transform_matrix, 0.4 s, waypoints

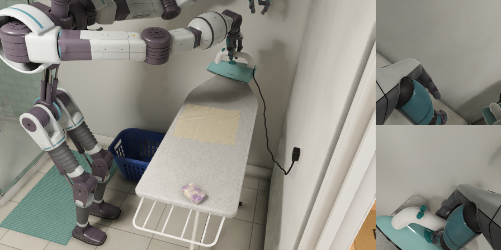R 713 499 1064, 0 0 -100, 28 96 0, 10, tips 22 43 151, 31 73 154, 6 73 154. L 808 601 1282, 0 -1 -100, -100 0 0, 15, tips 21 -33 153, 23 -82 154, 8 -54 93. Camera 911 -1093 1755, -22 78 -59, 96 27 1
right matrix: -0.961 0.276 -0.001 0.713 0.276 0.961 0.000 0.499 0.001 0.000 -1.000 1.064; gripper: 0.010; thumb: 0.022 0.043 0.151; index: 0.031 0.073 0.154; middle: 0.006 0.073 0.154
left matrix: -0.001 -1.000 0.001 0.808 -1.000 0.001 -0.005 0.601 0.005 -0.001 -1.000 1.282; gripper: 0.015; thumb: 0.021 -0.033 0.153; index: 0.023 -0.082 0.154; middle: 0.008 -0.054 0.093

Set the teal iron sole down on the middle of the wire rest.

right matrix: -0.961 0.276 0.000 0.713 0.276 0.961 0.000 0.499 0.000 0.000 -1.000 1.068; gripper: 0.000; thumb: 0.025 0.073 0.139; index: 0.029 0.050 0.144; middle: 0.006 0.061 0.149
left matrix: -0.001 -1.000 0.001 0.807 -1.000 0.001 -0.005 0.601 0.005 -0.001 -1.000 1.282; index: 0.023 -0.083 0.154
